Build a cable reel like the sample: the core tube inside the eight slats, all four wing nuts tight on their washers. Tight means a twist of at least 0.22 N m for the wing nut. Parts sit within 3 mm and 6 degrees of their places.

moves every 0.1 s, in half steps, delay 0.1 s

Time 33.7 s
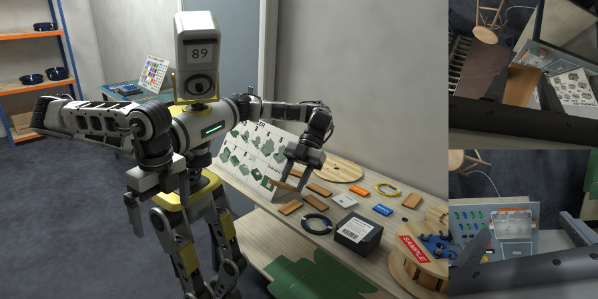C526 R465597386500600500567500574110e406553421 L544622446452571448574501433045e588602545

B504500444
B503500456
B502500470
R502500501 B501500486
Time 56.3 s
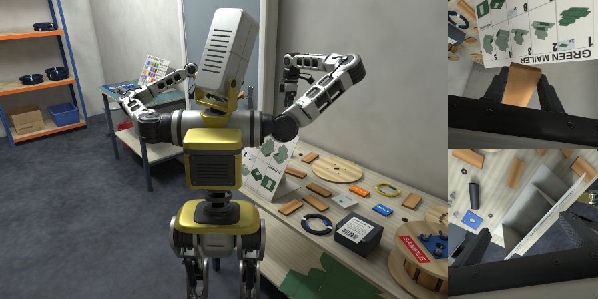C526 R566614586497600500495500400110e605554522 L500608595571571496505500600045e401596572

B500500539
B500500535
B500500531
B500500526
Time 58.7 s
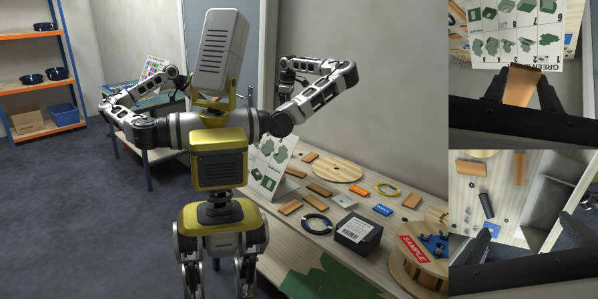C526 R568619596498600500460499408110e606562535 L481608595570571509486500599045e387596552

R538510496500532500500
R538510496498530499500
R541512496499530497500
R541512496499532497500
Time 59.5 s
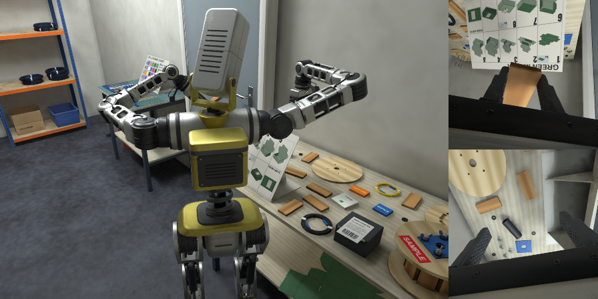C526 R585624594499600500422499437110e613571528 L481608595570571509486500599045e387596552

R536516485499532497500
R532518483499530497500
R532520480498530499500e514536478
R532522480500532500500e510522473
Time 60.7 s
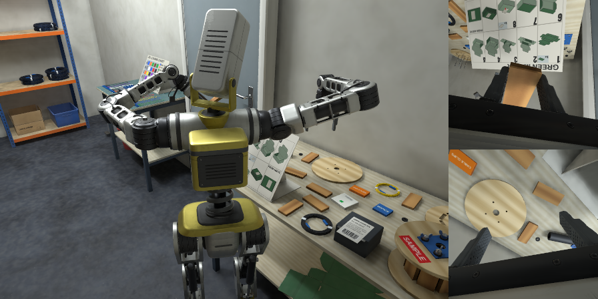C526 R606637582500600500400500503110e616574512 L481608595570571509486500599045e387596552

R534518481500532500500
R534520481500532500500
R535522482500532500500
R534522481500532500500
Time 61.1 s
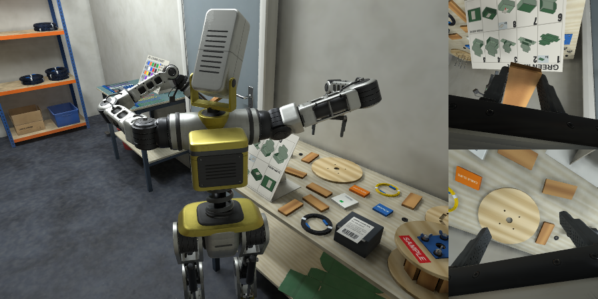C526 R614641578499600500404499526110e615571508 L481608595570571509486500599045e387596552

R532520480498530499500
R529516481498528499500
R525514483501524498500
R518510488501516498500
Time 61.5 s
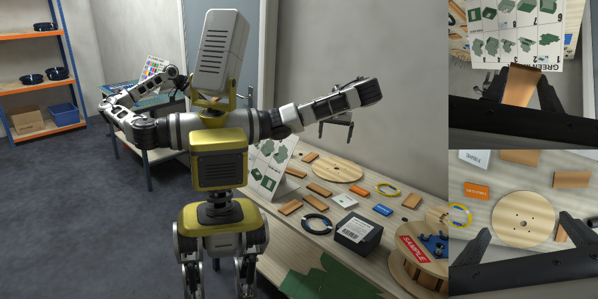C526 R620645574500600500412500547110e614569506 L481608595570571509486500599045e387596552

R511506490500510500500
hold
R501502498500502500500
hold
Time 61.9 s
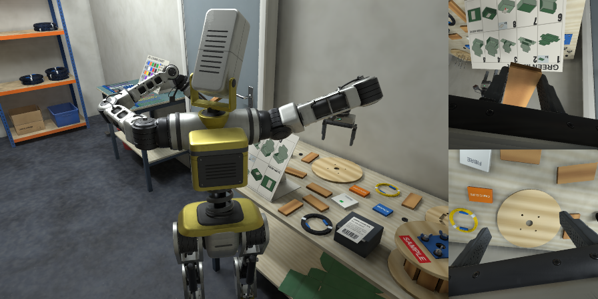C526 R622646573500600500415500553110e614568505 L481608595570571509486500599045e387596552

R500500500
R501500498
R504500493500504500500
R511500486501508498500
R523502472502514497500
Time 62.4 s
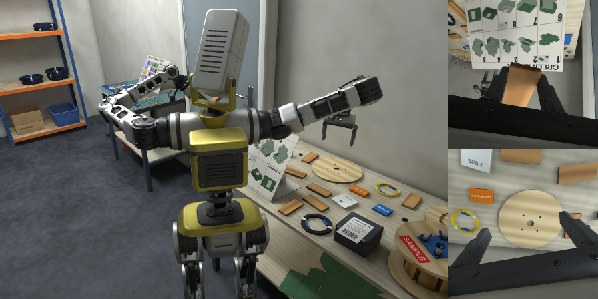C526 R623646572500600500416500555110e614568504 L481608595570571509486500599045e387596552

R532506458502520497500
R539506447502526497500
R545504438503530495500
R546502437505530496500
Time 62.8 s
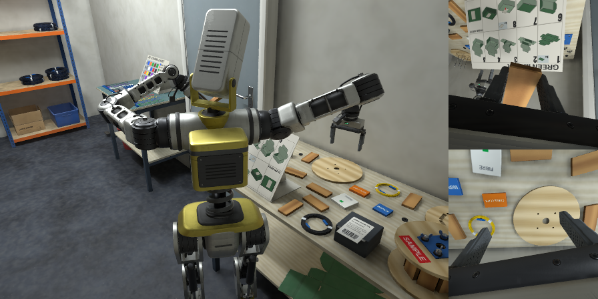C526 R630648562503600502426501568110e611564499 L481608595570571509486500599045e387596552

R544502436505530496500
R546502437503532495500
R546502437503532495500
R547502438503530495500
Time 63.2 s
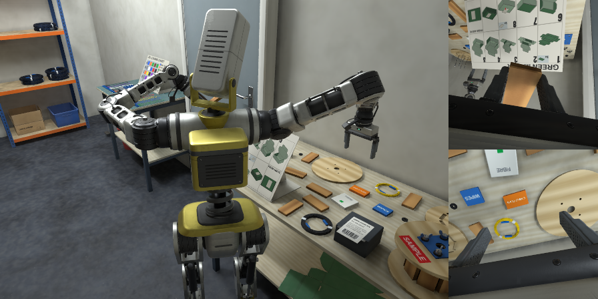C526 R640648548507600504444501583110e607560490 L481608595570571509486500599045e387596552

R547502438503530495500
R547502435503530492500
R545502434503530492500
R545502434503528492500
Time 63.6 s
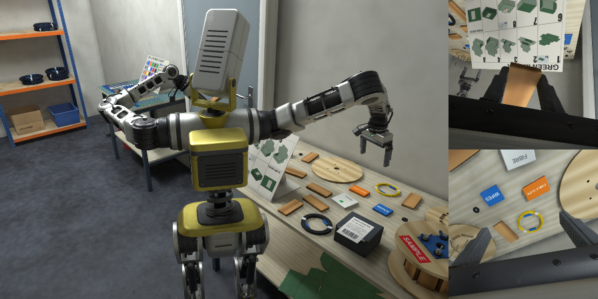C526 R650649534512599504464500593110e604559484 L481608595570571509486500599045e387596552

R545500434503526492500
R543500433501524491500
R543498430499522490500
R541498429499522490500e491494487
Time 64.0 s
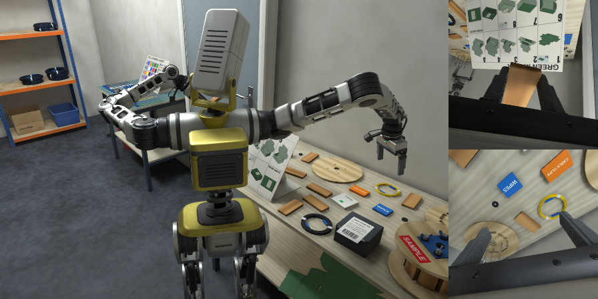C526 R659649520519598503482500598110e601559479 L481608595570571509486500599045e387596552

R541500429501524491500
R543502430501524491500
R542502432501522491500
R537500438499520490500
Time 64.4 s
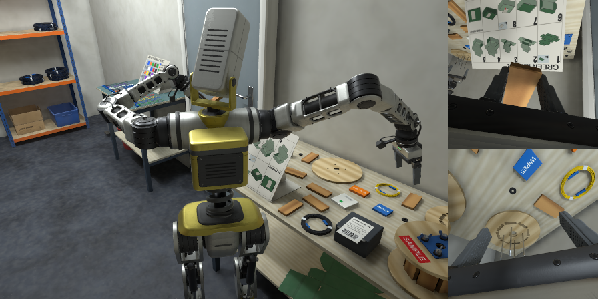C526 R668649505526597500500500600110e599559475 L481608595570571509486500599045e387596552

R532498447500518493500
R522500462499512494500
R514500475499508497500
R505500489
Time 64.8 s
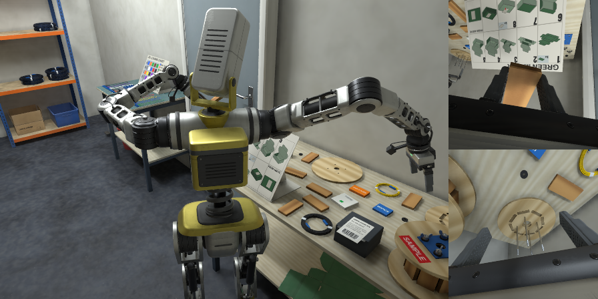C526 R674649495530595497511500599110e599561473 L481608595570571509486500599045e387596552

R502500497
R500500500
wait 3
R507502500499500497500
R514504500500500493500
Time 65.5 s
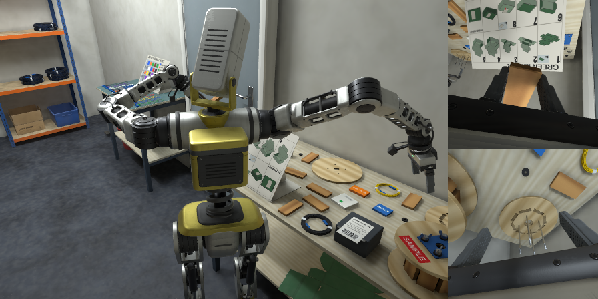C526 R675649494530595496512500599110e599561473 L481608595570571509486500599045e387596552

R525510497499500490500
R535514494499500487500
R545516493499500483500
R551516495497498479500
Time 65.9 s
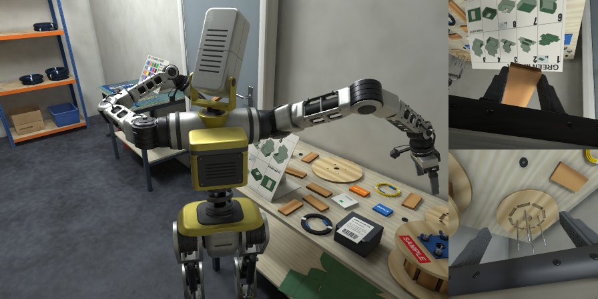C526 R680651493537593496512500599110e601563474 L481608595570571509486500599045e387596552

R554516494498500477500
R555518493498500477500
R553518491497500479500
R553518491497500479500
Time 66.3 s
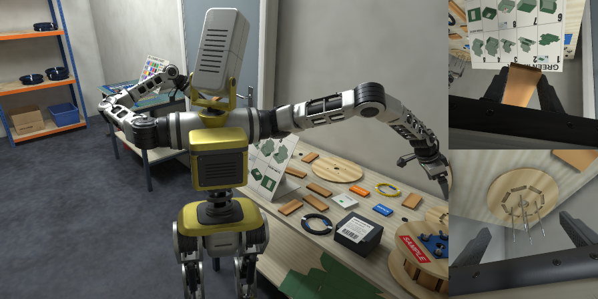C526 R691654491551586494512500599110e606567478 L481608595570571509486500599045e387596552

R555518493498500477500
R554518494498498477500e528522549
R550518492499498480500e527524551
R547516490498500482500e526528548
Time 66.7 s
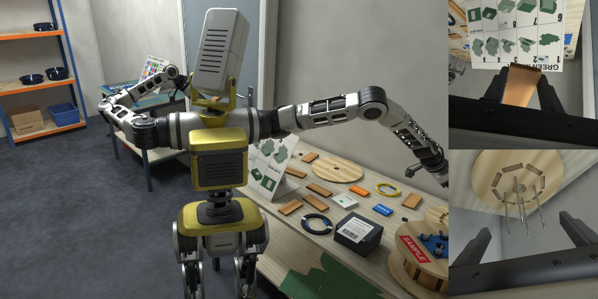C526 R703658490564577493511500599110e611572486 L481608595570571510486500599045e387596552

R544514490497500486500e522532540
R539514494499500490500e518538528
R535512497499500490500e511542509
R533512497498500492500e507544493
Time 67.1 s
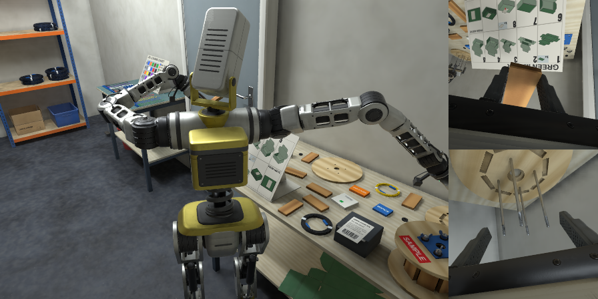C526 R712662488571570493510500599110e616579493 L481608595570571509486500599045e387596552

R532512495499500494500e504546486
R529512495499500494500e504548486
R525514497499500494500e504548491
R521510497e502540494
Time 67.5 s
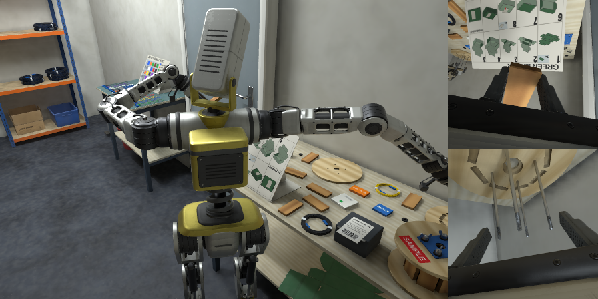C526 R719665488575566492510500599110e617589491 L481608595570571509486500599045e387596552

R516506498499500497500e502530497
R508504498e500520496
R504502498e501510498
R501500498501502498500e500502500
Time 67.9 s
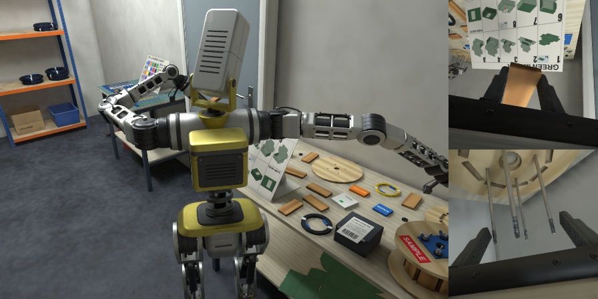C526 R722666487576564492510500599110e617596490 L481608595570571510486500599045e387597552

hold
R500502500500500500500
hold
R500500500
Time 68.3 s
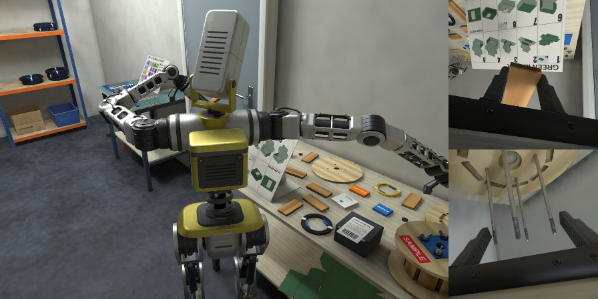C526 R722666487576564492511500599110e617596490 L481608595570571509486500599045e387597552

R500500500500500500460
R499500502500500500460
R500500500500500500460
R502500501500498500490
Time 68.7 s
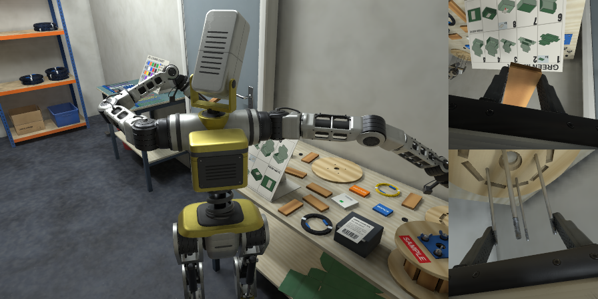C526 R722666487576564492511500599089e617596490 L481608595570571509486500599045e387597552

R502500501500500500490
R500500500500500500490
hold
hold
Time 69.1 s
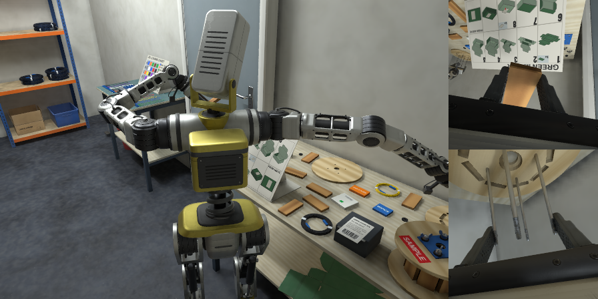C526 R722666487576564492511500599089e617596489 L481608595570571509486500599045e387597552

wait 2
R500498500
R498496499
R497492501e497492493
R496488500e498490492
R497488501e497492491
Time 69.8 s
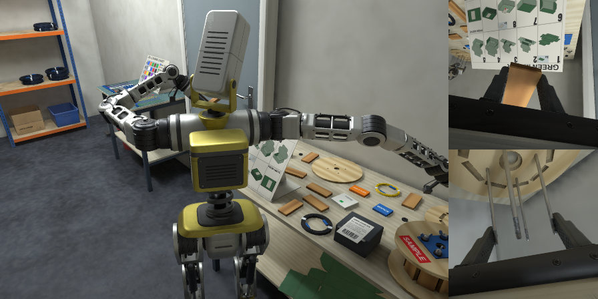C526 R722666487576564492511500599089e617596489 L481608595570571509486500599045e387597552

R498490499e498496492
R498494499
hold
R500494500
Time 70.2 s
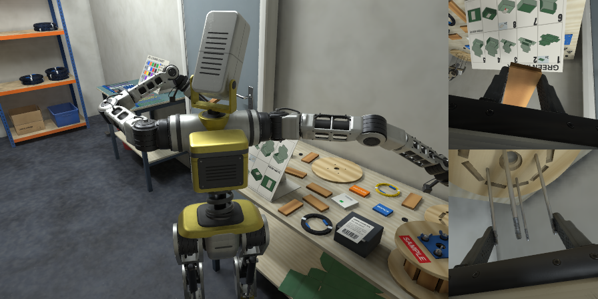C526 R721665487576564492511500599089e616595487 L481608595570571509486500599045e387597552

hold
hold
R496494502
R492488502
R488482504e497470498
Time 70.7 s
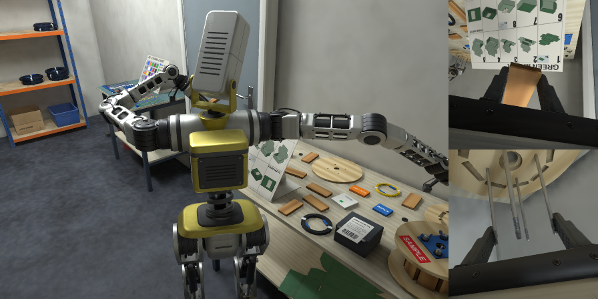C526 R721664487576564492510500599089e616594487 L481608595570571509486500599045e388597552

R483476504e494464494
R477470506
R471468508
R467466514
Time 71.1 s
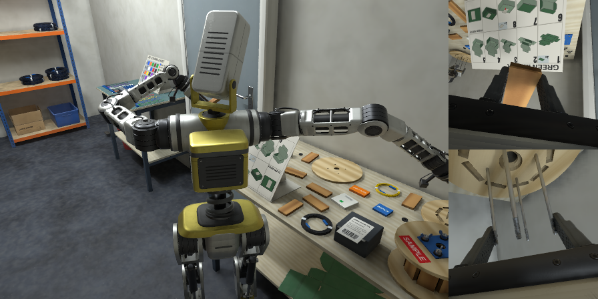C526 R717659489576564492511500599089e615586487 L481608595570571509486500599045e387597552

R465468518
R462472526
R462480530
R462490537
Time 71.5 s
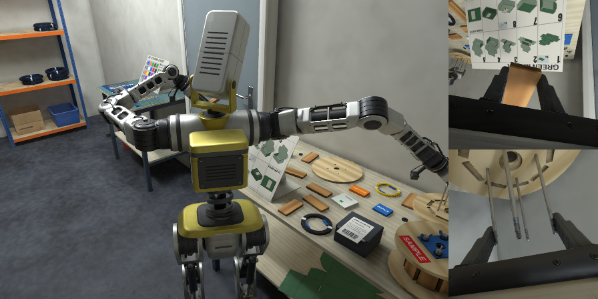C526 R709654493576564492511500599089e611578481 L481608595570571509486500599045e387597552

R461496539
R461498542
R461496542
R458498542
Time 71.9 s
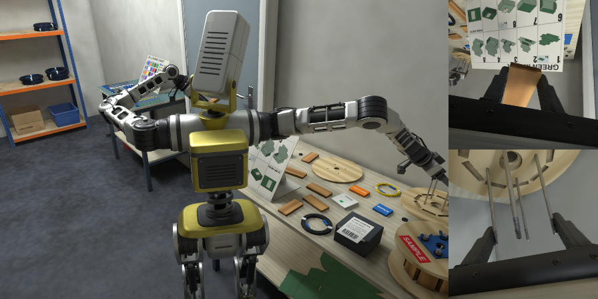C526 R701653502576564492511500599089e608576477 L481608595570571509486500599045e387597552

R458498542
R460496543
R460496543
R458498542
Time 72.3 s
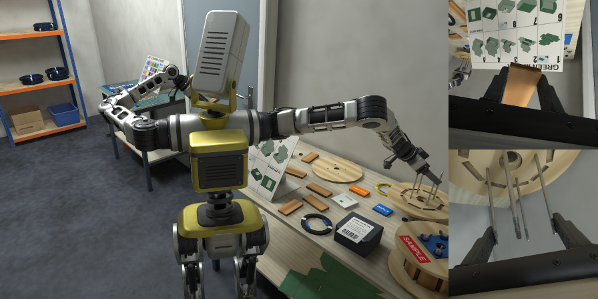C526 R692653511576564492511500599089e607575476 L481608595570571509486500599045e387597552

R457496544
R460496543500498500500
R461496542
R460496541
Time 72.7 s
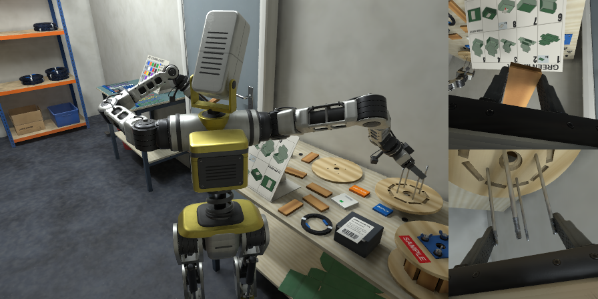C526 R684652520576564492510500599089e607574477 L481608595570571509486500599045e387597552

R458496542
R462496544
R463498545
R465498547
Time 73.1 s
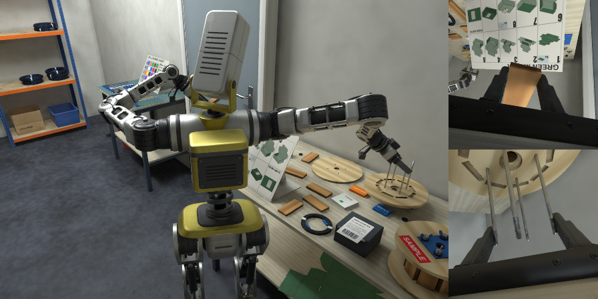C526 R675652529576564492510500599089e609574479 L481608595570571509486500599045e387597552

R466498549
R467498550
R467500550
R469500549500502500500
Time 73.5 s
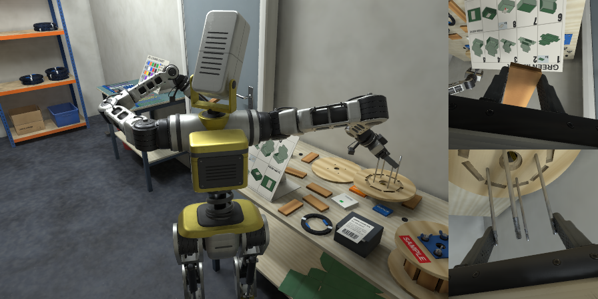C526 R668652540576564492510500599089e612577485 L481608595570571509486500599045e387597552

R468498546
R467500548
R467500548
R469500549
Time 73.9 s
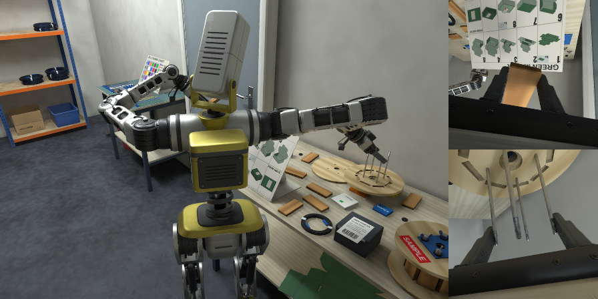C526 R661652550576564491511500599089e615580492 L481608595570571509486500599045e387597552

R469498549
R469500549
R467500550501500498500
R467498550
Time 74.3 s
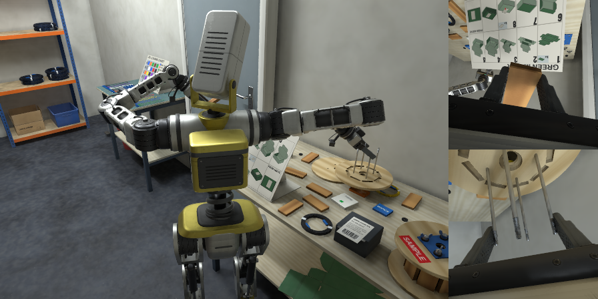C526 R655653561576564491511500599089e618585500 L481608595570571509486500599045e387597552

R467498548
R468500546
R471504545
R473506542
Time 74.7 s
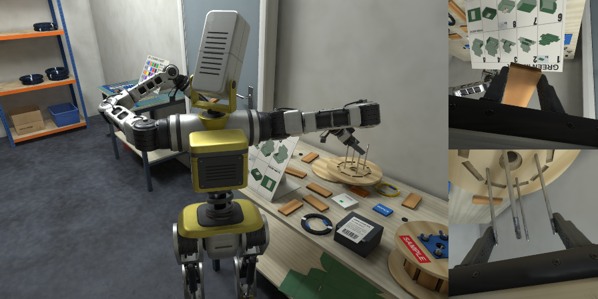C526 R648653571576564491512500599089e619590509 L481608595570571510486500599045e387597552

R472506539
R473506538
R476508537
R477510535
